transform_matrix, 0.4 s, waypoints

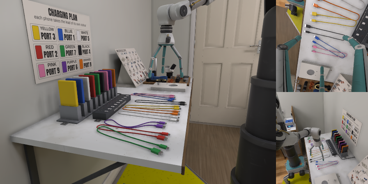R 365 -364 140, 2 0 -100, 97 -24 2, 167, tips 0 -90 200, 78 45 200, -78 45 200. Base. Camera 214 562 286, 30 -92 -25, -95 -30 -2
matrix: 0.238 0.971 0.018 0.365 0.971 -0.238 -0.004 -0.364 0.000 0.018 -1.000 0.140; gripper: 0.167; thumb: 0.000 -0.090 0.200; index: 0.078 0.045 0.200; middle: -0.078 0.045 0.200
base: 0.000 0.000 0.000

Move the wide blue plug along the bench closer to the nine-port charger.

matrix: -0.110 0.994 0.011 0.359 0.994 0.110 -0.004 -0.373 -0.006 0.011 -1.000 0.121; gripper: 0.132; thumb: 0.000 -0.071 0.200; index: 0.061 0.036 0.200; middle: -0.061 0.036 0.200
